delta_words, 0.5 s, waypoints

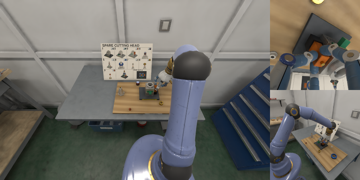R 164 556 516, -32 95 0, -95 -32 1, 13, tips 0 -2 143, 17 8 145, -20 10 145. Base. Camera 647, 0 75 66, 100 0 0

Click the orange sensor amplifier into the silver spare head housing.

R down 16 tipaway 0 open 1t500514491i466487476m535486476 B500500500
